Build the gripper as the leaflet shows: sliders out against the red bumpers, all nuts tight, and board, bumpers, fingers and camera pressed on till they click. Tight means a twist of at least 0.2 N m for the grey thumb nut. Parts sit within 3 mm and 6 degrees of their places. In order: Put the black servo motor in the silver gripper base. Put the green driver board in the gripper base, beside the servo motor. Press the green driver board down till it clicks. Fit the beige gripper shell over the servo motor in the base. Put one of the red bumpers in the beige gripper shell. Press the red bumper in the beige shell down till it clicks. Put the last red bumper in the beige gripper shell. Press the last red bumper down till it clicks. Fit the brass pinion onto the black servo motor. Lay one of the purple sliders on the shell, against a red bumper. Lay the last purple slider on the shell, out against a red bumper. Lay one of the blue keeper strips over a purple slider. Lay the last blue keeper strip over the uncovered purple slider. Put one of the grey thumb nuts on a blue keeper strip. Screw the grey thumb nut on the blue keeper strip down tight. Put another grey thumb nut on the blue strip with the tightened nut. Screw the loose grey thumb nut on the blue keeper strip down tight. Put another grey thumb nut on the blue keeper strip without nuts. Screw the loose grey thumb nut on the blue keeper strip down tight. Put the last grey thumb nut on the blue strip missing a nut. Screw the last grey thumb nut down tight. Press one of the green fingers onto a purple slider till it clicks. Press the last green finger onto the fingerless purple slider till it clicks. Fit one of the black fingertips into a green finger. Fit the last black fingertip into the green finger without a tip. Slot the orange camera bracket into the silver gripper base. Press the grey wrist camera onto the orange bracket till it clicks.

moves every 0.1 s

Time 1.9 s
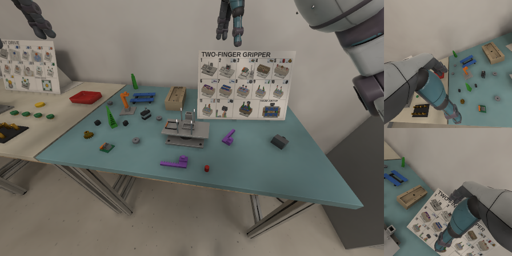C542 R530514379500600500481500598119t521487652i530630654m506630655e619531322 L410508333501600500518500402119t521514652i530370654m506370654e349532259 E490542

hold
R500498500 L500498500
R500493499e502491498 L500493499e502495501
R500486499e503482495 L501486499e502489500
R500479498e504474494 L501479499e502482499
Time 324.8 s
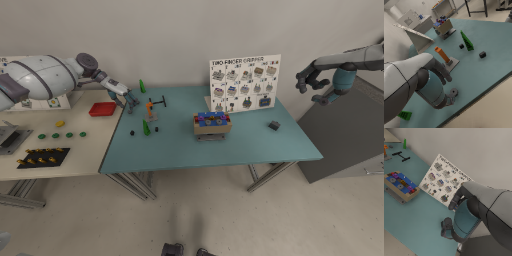C551 R595565337500600500473500596014t524534633i526582635m509554593e669531221 L403627395503600500400503507038t521471653i533413655m509413654e350553296 E511551

L501522500
L500518500
L500513500
L500507500
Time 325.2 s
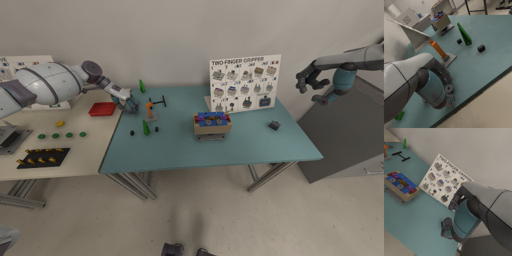C551 R595565337500600500473500596014t524534633i526582635m509554593e670531221 L403634395503600500400503507038t521471653i533413655m509413654e352556296 E511551

hold
hold
Lt500498500i500502500m500501500
Lt500495500i500505500m500505500
Li500505500
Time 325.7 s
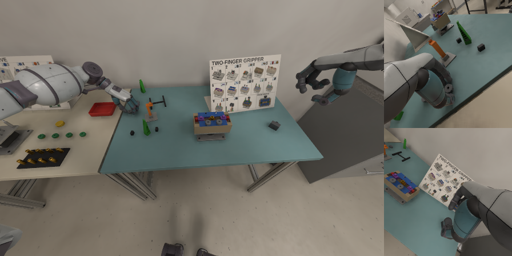C551 R595565337500600500473500596014t524534633i526582635m509554593e670531221 L403635395503600500400502507033t521469653i533416655m509415654e352556296 E511551

Lt500496500i500506500m500505500
Lt500497500i500506500m500505500
Lt500497500i500506500m500505500
Lt500497500i500506500m500505500
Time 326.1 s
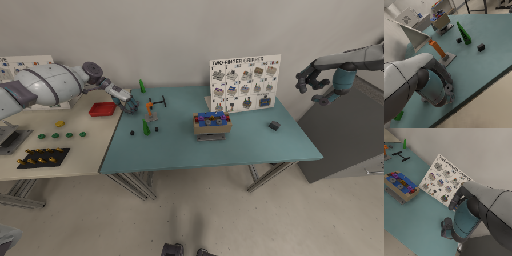C551 R595565337500600500473500596014t524534633i526582635m509554593e670531221 L403635395502600500400502507023t521465653i533423655m509421654e352556296 E511551

Lt500497500i500506500m500505500
Lt500501500i500501499m500505500
L500498500i500500499m500505500
L500496500t500496499i500504499m500501499
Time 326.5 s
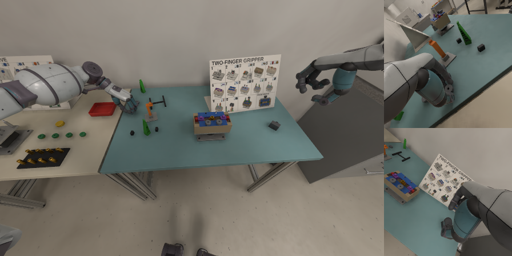C551 R595565337500600500473500596014t524534633i526582635m509554593e670531221 L403634394502600500400502507021t521467653i534425654m509426655e352556296 E511551

L500491500t501489498i499507499m500501499
L500487500i499506499
L500481500t501489498m499503499
L500480500i499506498m499504498e498490500
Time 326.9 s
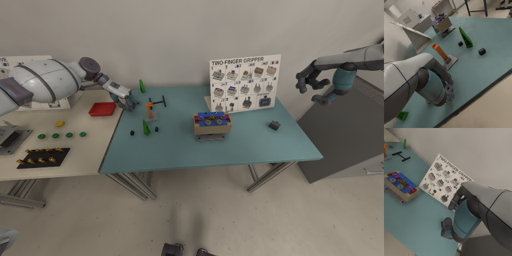C551 R595565337500600500473500596014t524534633i526582635m509554593e670531221 L403628395503600500400503507018t521464653i534426655m509425654e351554296 E511551

L500486500i499507498e498492499
hold
Lt501489497
hold
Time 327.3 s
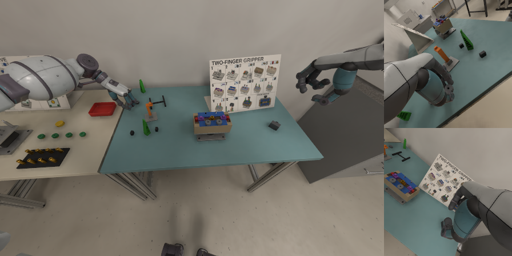C551 R595565337500600500473500596014t524534633i526582635m509554593e669531221 L403626394503600500400502507018t521464653i534426655m509425654e350552295 E511551

hold
L504485499500494500500
L511470497499489500500
L522461494499485500500t502488497i499508497
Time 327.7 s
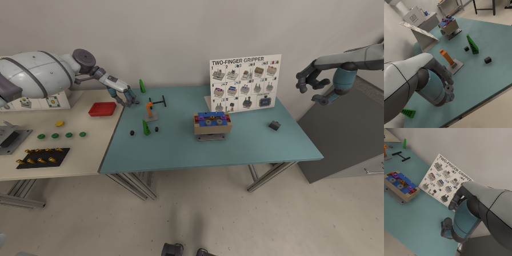C551 R595565337500600500473500596014t524534633i526582635m509554593e670531221 L406618394502600500400502497018t521464653i534426655m509425654e348550293 E511551

L534465490499483500500t502486496i498509497m500505498
L543470489500481500500e490487487
L548475488500481500500e492488489
L550480487500482499500e495491493
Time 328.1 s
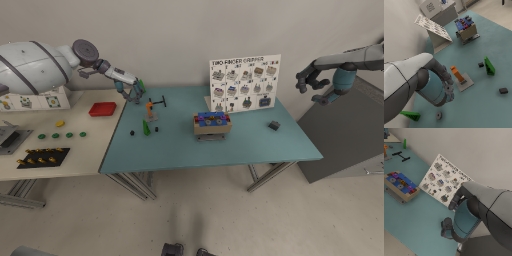C551 R595565338500600500473500596014t524534633i526582635m509554593e669531221 L423607390502600499404501472017t521463653i534426655m509425654e345546288 E511551

L552484487500482499500e497494496
L553486487500481499500e501494502
L554489487500481499500e504495507
L554491486500482499500
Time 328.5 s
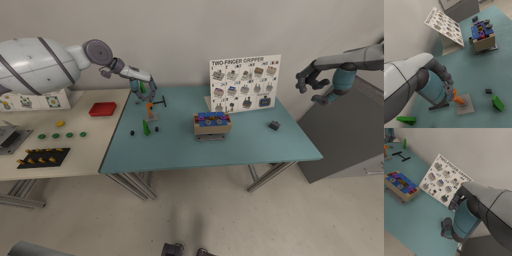C551 R595565337500600500473500596014t524534633i526582635m509554593e670531221 L444601385503600499415502448017t521463653i534426655m509425654e345543289 E511551

L554493486500482499500
L554493487501481499500
L554495487501481499500
L554497486500481499500e521499527
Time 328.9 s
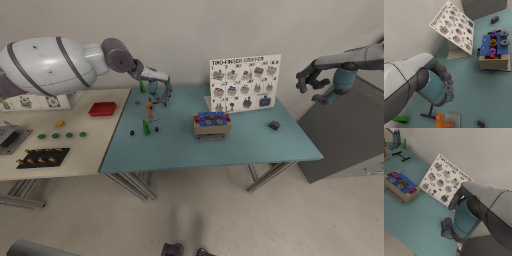C551 R595565337500600500473500596014t524534633i526582635m509554593e670531221 L466599379504600499431502428017t521463653i534426655m509425654e350543296 E511551

L554498486500482499500e526499531
L554499487500482500500e531501535
L555501487500481500500e536505538
L555501487501481500500e542507540
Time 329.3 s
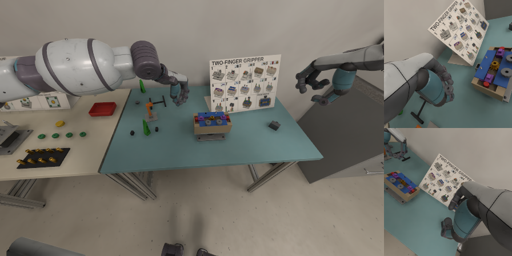C551 R595565337500600500473500596014t524534633i526582635m509554593e670531221 L488599374504600499452501412017t521463653i534426655m509425654e362543310 E511551

L554502486501482500500e547507540
L551505487500483500500e550508538
L547506488500484500500e550508534
L539507490500486500500e546507528
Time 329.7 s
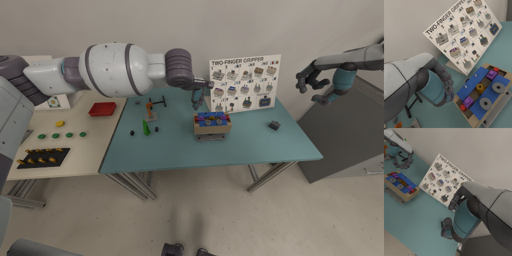C551 R595565338500600500473500596014t524534633i526582635m509554593e669531221 L508601369505600500474502404017t521463653i534426655m509425654e381547325 E511551

L531508492501489500500e538507521
L522511494500491500500e529508515
L515511496500493500500
L507508498
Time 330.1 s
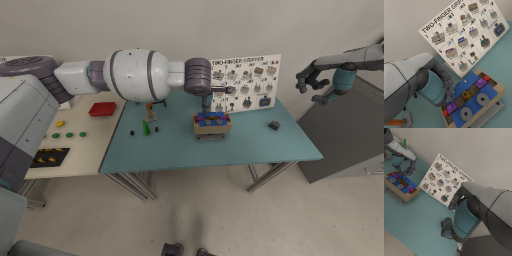C551 R595565337500600500473500596014t524534633i526582635m509554593e669531221 L517605367505600501485501401017t521463653i534426655m509425654e393549332 E511551

hold
L500500500
hold
hold
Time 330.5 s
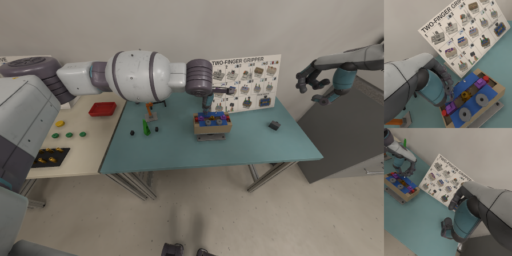C551 R595565337500600500473500596014t524534633i526582635m509554593e670531221 L517605367505600501485502401017t521463653i534426655m509425654e395550333 E511551

L499501500500500496500
L499503499499500492500t502487497i498510497m500504499
L498504499499500493500
L498504500
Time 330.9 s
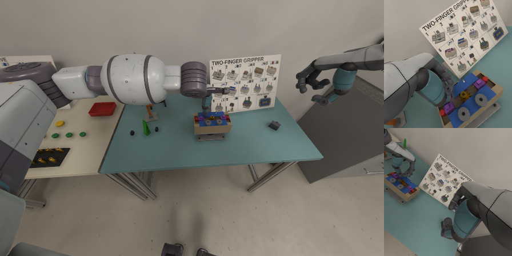C551 R595565337500600500473500596014t524534633i526582635m509554593e670531221 L517606367512599500485502401017t521464653i533426655m509425654e391552330 E511551

L500504500500500499500
L501505500
L501504500
hold
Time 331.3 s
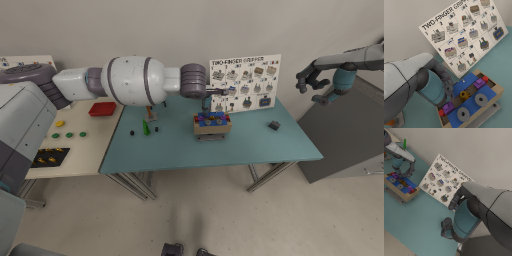C551 R595565337500600500473500596014t524534633i526582635m509554593e669531221 L517607367513599500486502401017t521464653i533427655m509425654e390553330 E511551

hold
hold
hold
L500501500501520500500e483495491
L501502500502539501500
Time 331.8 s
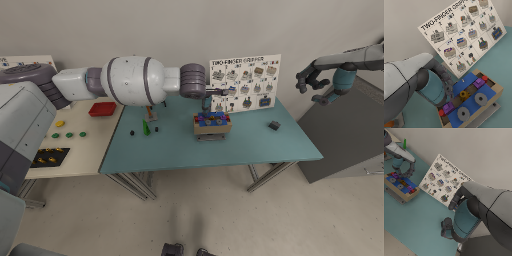C551 R595565337500600500473500596014t524534633i526582635m509554593e669531221 L517607367512599500477502403017t520464653i533427655m509425654e388553329 E511551

L500501499503546500500e471488484
L500502499502542500500e480482490
L500502499502539499500
L500501500502537499500e492487496
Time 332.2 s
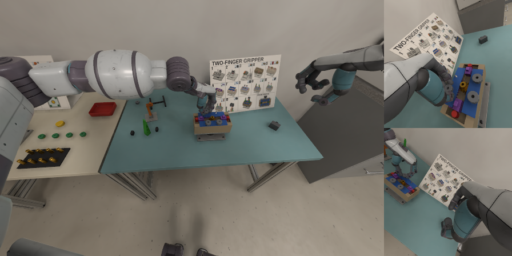C551 R595565338500600500473500596014t524534633i526582635m509554593e670531221 L517607367510599497427505432017t521463653i533426655m509425654e380547325 E511551

L500501500501535499500
L500501500501533499500
L500501500501533499500e508502505
L500501500502534500500e513502508
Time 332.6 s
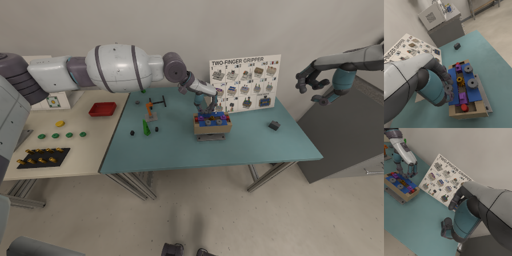C551 R595565337500600500473500596014t524534633i526582635m509554593e670531221 L517607367509600496404508473017t521463653i533426655m509425655e381545325 E511551

L501501500502535500500
L501501500501535500500
L500501500501539500500e528515514
L501501500502545500500
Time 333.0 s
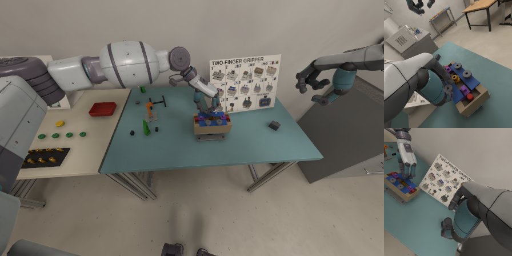C551 R595565337500600500473500596014t524534633i526582635m509554593e670531221 L517607367507600496403508522017t521463653i533426655m509425655e389549330 E511551

L501501501502551500500e547508521
L501501501502555501500t501488497m500504498
L501501501502558501500e563499523
L501501501502560502500
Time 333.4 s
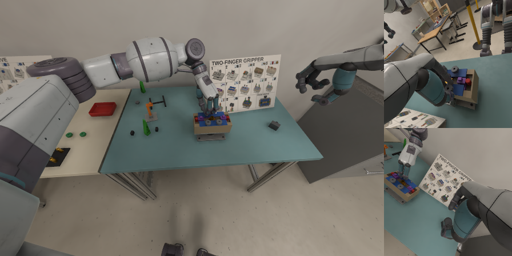C551 R595565337501600500473500596014t524534633i526582635m509554593e670531221 L517607367505600496444506582017t521463653i533426655m509425654e409552338 E511551

L501501501502560502500e564491517
L502501501503560502500e559475514
L502501501502553502500e548458510
L501500501502533502500
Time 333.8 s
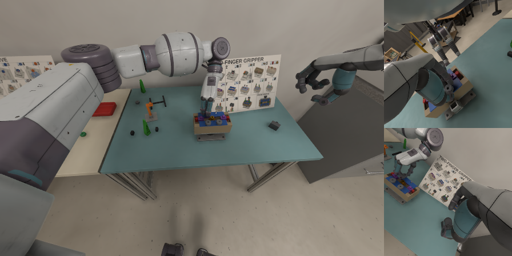C551 R595565338500600500473500596014t524534633i526582635m509554593e670531222 L517608367502600497520503598017t522463653i533426655m509425654e430543344 E511551

L501501501
hold
L501501501500500501500e503496500
L501501501
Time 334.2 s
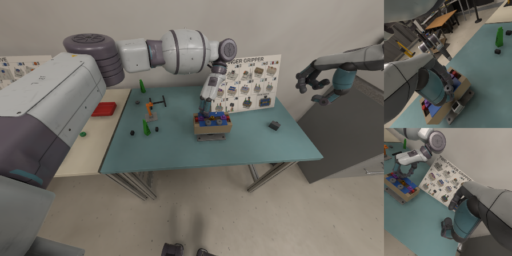C551 R595565337500600500473500596014t524534633i526582635m509554593e670531221 L518608367501600497531503595017t521463653i533426655m509425654e434540344 E511551

hold
Lt501489497
Lt500495499i499504499m500502500
Lt500501500i500499500m500499500e500493500
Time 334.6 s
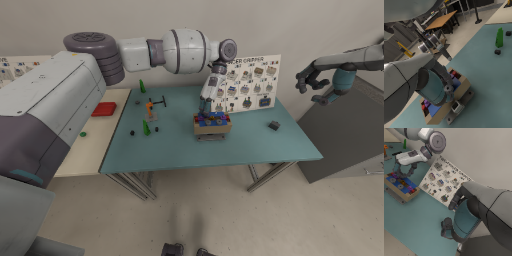C551 R595565338500600500473500596014t524534633i526582635m509554593e670531221 L517608367500600497531503595018t521464653i533426655m509425655e434539345 E511551

L501501501500499500500e501489500
L501501501500498500500t500501500i500499500e501488500
L500500501500483500500t500501500m500499500e488494498
L500500500501462499500t500502500i500499500m500498500
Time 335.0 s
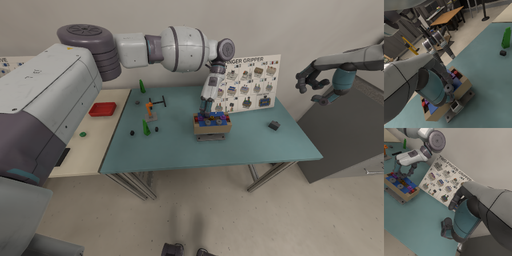C551 R595565338500600500473500596014t524534633i526582635m509554593e669531221 L517608367500600497516503599022t521465653i534423656m509423655e433536345 E511551

L499499500501447499500t500504500i499497500m500496500
L498498500500441499500t500503500i499497499
L498497500500440499500t500501500i499497499e438502485
L498497500500440498500t500498500i500497500m500498500e436494481
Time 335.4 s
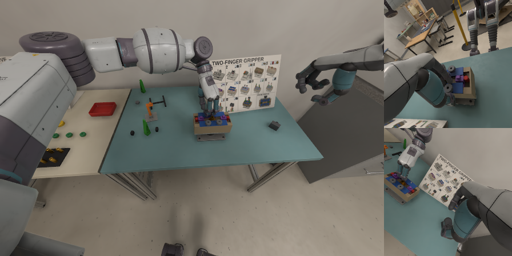C551 R595565337500600500473500596014t524534633i526582635m509554593e670531221 L517607367500600499440501580028t521468653i533420655m509419655e413538340 E511551

L499497499500443498500i501497500m500499500
L499498499500447497500i501499500e448484478
L499499499500452497500
L500498499501460497500
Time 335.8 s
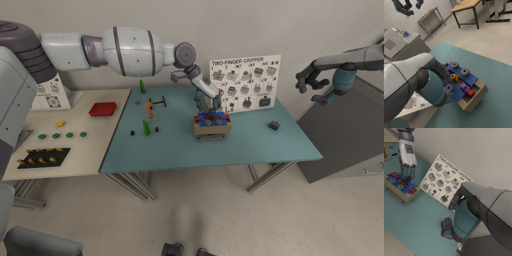C551 R595565338500600501473500596014t524534633i526582635m509554593e670531221 L517607368501600499402502521027t521466653i534418655m509418655e393531333 E511551

L500500498501466498500e481475488
L500500499501469499500
L500499500500470499500
L500499499500472499500
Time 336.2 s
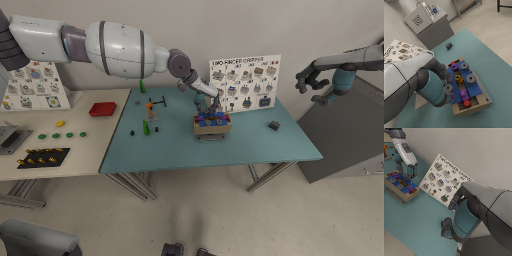C551 R595565338500600500473500596014t524534633i526582635m509554593e669531221 L517607367502600499402502478027t521466653i534418655m509418655e388520329 E511551

L500499499501473499500e500482496
Re500502500 L500500499501474500500e496500498
L500500499501473500500e494521500
L501499500501469500500e494534502
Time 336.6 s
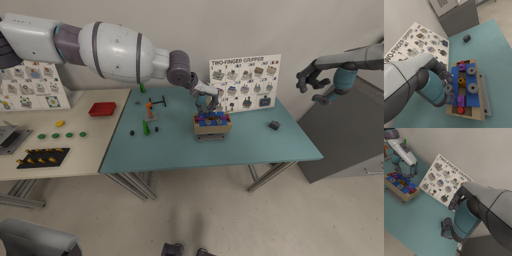C551 R595565337500600501473500596014t524534633i526582635m509554593e669531221 L517606367502600500417502444027t521466653i534418655m509418655e386519328 E511551

L500500500501464500500
L500500500501460500500
L502499500502456500500
L503500500502452501500e539507520
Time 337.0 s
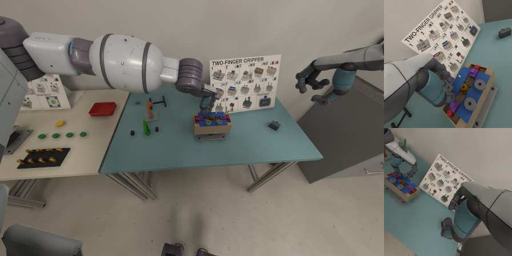C551 R595565338500600500473500596014t524534633i526582635m509554593e670531221 L517607366502600500461501408027t521466653i534418655m509418655e390528331 E511551

L502501500501447501500e551503523
L502501500501443501500
L501500500501456502500e550504518
L501501499501477503500
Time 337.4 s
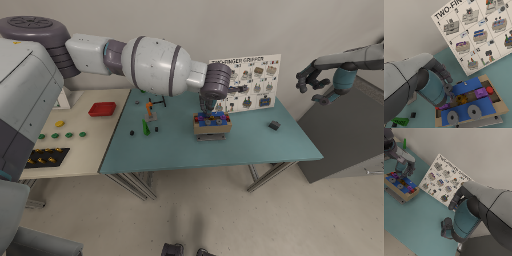C551 R595565337500600500473500596014t524534633i526582635m509554593e669531221 L517607366501600501525500403027t521466653i534418655m509418655e409531339 E511551

hold
L499499500
hold
Lt500498500i500503500m500502500
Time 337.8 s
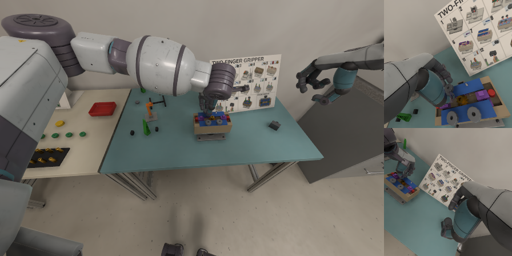C551 R595564337500600500473500596014t524534633i526582635m509554593e670531221 L517607366500600501527501404027t521466653i534418655m509418655e412530340 E511551

L501500500500501500500t500495500i500506500m500505500
Lm500505500
L500500500500501500500t500496500i500506500m500505500
L499500500500506500500t500499499i500502499m500501499
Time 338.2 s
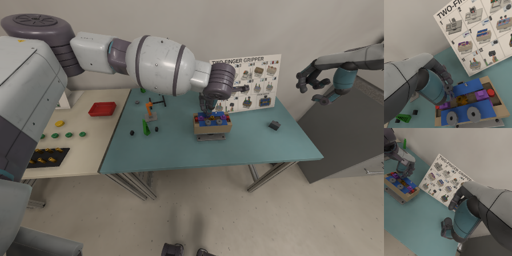C551 R595564337500600500473500596014t524534633i526582635m509554593e670531221 L517607366500600501526501403020t521463653i534423655m509422655e412530340 E511551

L499501500500525500500t501490497i499506498m500505497e474496491
L499501499499544500500t502481494i498509497m499509496
L498500499499553499500t502478493i498510497m499510496e446496478
L497500500499553498500t502477492i498511496m499511496
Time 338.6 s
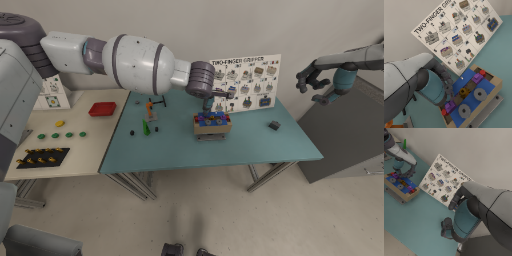C551 R595564337500600500473500596014t524534633i526582635m509554593e670531221 L517607366500600501468501405016t523460652i534424655m508423654e398529335 E511551

L498499500500547498500t501478493e458495479
L499500500500541498500t500479493m500510496e472486484
L499500501499538499500
L499500501499535499500
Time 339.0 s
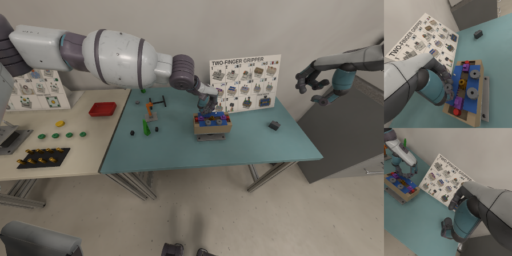C551 R595565337500600500473500596014t524534633i526582635m509554593e669531221 L517607367501600501422501438016t523460652i534425654m508423654e387524329 E511551

L499500501499531499500t500481494i498510497e495492496
L499500501499529499500
L499500501499528499500m500509496
L500500501499529499500e498526502
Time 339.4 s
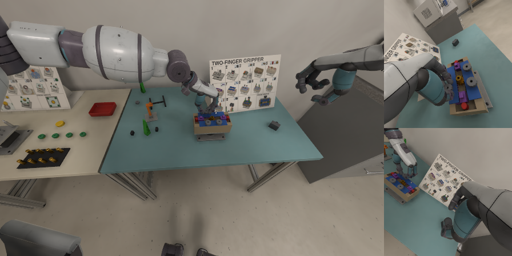C551 R595565338500600500473500596014t524534633i526582635m509554593e669531221 L517607367502600501404502473016t522460652i534425654m509423654e386523328 E511551

L500500501499531500500t500482494i498509497
L500500501499532499500m500509497
L500500501499533499500
L500500501499538500500
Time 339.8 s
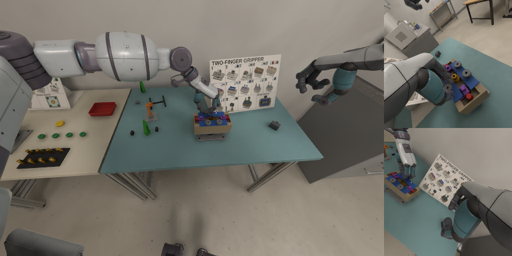C551 R595565337500600500473500596014t524534633i526582635m509554593e670531221 L517607367503600500402503518016t522460652i534425654m509423654e388535330 E511551

L501500501499544501500e535521517
L501500502499550501500
L502500501499555501500t499483495e555510522
L502500501499558501500
